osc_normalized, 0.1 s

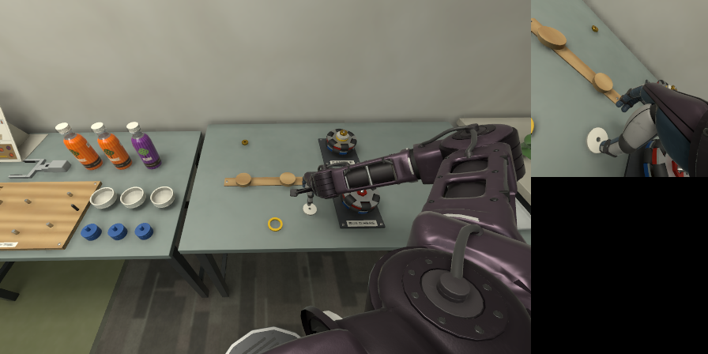R 414 -378 94, -1 -1 -100, 87 -50 0, 58, tips 13 4 104, 20 75 105, 6 74 105, -8 34 55, -18 33 50. Base. Head -31 50. Camera 116 -43 689, 55 -33 -77, -51 -86 0

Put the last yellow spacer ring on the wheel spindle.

[0.011, 0.134, -0.037, 0.000, 0.000, 0.000, -0.43, 0.000, 0.000, 0.000, 0.000, 0.000, 0.000, 0.000, 0.000, 0.000, 0.000, 0.000, 0.000, 0.000, 0.000, 0.000, 0.000, 0.000, 0.000, 0.000, 0.000]
